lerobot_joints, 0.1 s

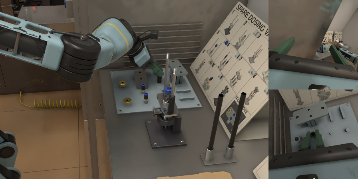R joints 88 27 -89 82 -150 68 82, 655 -169 47, 66 -15 -74, -21 -98 0, 15. L joints 65 117 -4 142 -40 17 1, 332 211 547, 70 -70 -14, -70 -71 7, 110. Torso joints 466. Base. Camera 210 -1063 646, 30 77 -56, 93 -35 2
{"right_j1.pos": 87.7, "right_j2.pos": 26.7, "right_j3.pos": -89.1, "right_j4.pos": 82.3, "right_j5.pos": -150.3, "right_j6.pos": 68.4, "right_j7.pos": 82.0, "right_grip.pos": 13, "left_j1.pos": 64.6, "left_j2.pos": 116.9, "left_j3.pos": -4.2, "left_j4.pos": 142.2, "left_j5.pos": -40.0, "left_j6.pos": 17.2, "left_j7.pos": 0.9, "left_grip.pos": 100, "t1.pos": 466.2, "forward.pos": 0.0, "left.pos": 0.0, "turn_left.pos": 0.0}

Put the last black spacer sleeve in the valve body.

{"right_j1.pos": 89.2, "right_j2.pos": 28.0, "right_j3.pos": -88.2, "right_j4.pos": 84.9, "right_j5.pos": -148.9, "right_j6.pos": 70.4, "right_j7.pos": 81.1, "right_grip.pos": 0, "left_j1.pos": 64.7, "left_j2.pos": 116.9, "left_j3.pos": -4.2, "left_j4.pos": 142.3, "left_j5.pos": -40.0, "left_j6.pos": 17.2, "left_j7.pos": 1.0, "left_grip.pos": 100, "t1.pos": 466.3, "forward.pos": 0.0, "left.pos": 0.1, "turn_left.pos": 0.0}
